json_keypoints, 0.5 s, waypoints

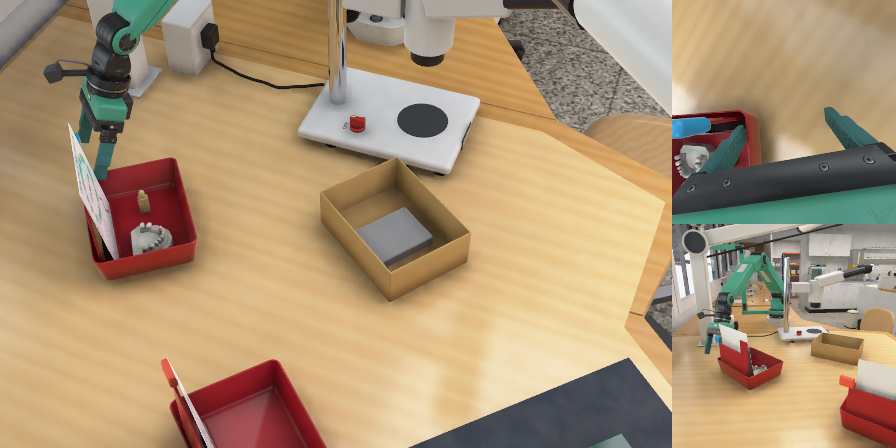R 600 -316 944, 38 -20 -90, -69 -71 -13, 108. Camera 1513 496 2024, -62 -25 -74, -36 93 -1
{"arm": {"points": [554.3, -292.4, 1052.4, 643.6, -270.8, 952.2, 555.8, -361.9, 935.6]}}

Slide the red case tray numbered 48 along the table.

{"arm": {"points": [549.0, -296.2, 1057.6, 637.9, -274.8, 957.1, 549.8, -365.7, 940.8]}}
